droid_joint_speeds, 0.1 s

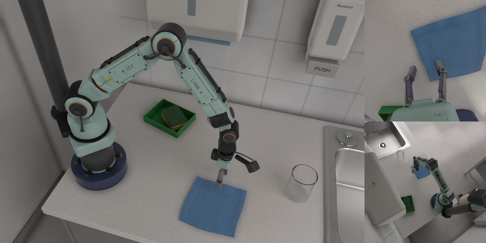R joints 31 46 -12 106 -10 28 16, 300 -239 47, 0 0 -100, -77 -64 0, 44. Camera -79 -688 839, 34 63 -70, 88 -47 1

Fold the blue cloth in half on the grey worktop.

[0.02, 0.17, 0.02, -0.07, 0.00, -0.10, 0.00, 0.52]
